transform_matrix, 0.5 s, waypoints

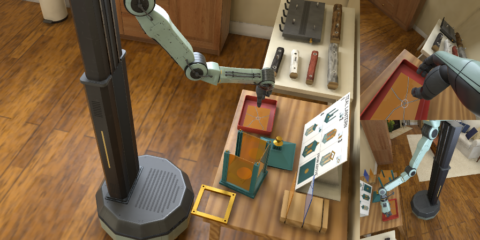R 572 305 76, 0 -7 -100, 3 100 -7, 48, tips 20 23 149, 31 90 150, 8 91 150, -13 48 79. Base. Camera 619 -1318 1517, -20 68 -71, 96 27 -1
matrix: -1.000 0.030 0.005 0.572 0.029 0.997 -0.074 0.305 -0.007 -0.074 -0.997 0.076; gripper: 0.048; thumb: 0.020 0.023 0.149; index: 0.031 0.090 0.150; middle: 0.008 0.091 0.150; ring: -0.013 0.048 0.079
base: 0.000 0.000 0.000

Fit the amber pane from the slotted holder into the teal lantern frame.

matrix: -0.999 0.038 0.000 0.574 0.037 0.996 -0.077 0.301 -0.003 -0.077 -0.997 0.085; gripper: 0.047; thumb: 0.020 0.024 0.149; index: 0.030 0.089 0.150; middle: 0.008 0.088 0.150; ring: -0.013 0.049 0.079
